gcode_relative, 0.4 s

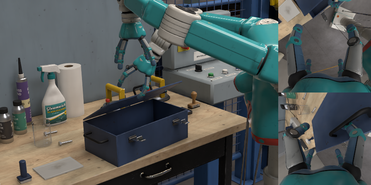R 525 -122 1158, 56 0 -83, -62 67 -42, 99, tips 0 -56 123, 58 0 123, 0 56 123, -56 0 123. L 486 25 1289, -5 4 -100, -47 -88 -1, 126, tips 0 73 123, 73 0 123, 0 -73 123, -73 0 123. Camera 247 1449 1650, 15 -94 -31, -99 -15 -3

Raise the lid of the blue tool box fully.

T1 G91 G1 X42.2 Y-41.2 Z43.4 A1.6 B2.8 C7.4 S98.8
T1 M100 (index) -1.1 0.0 0.0
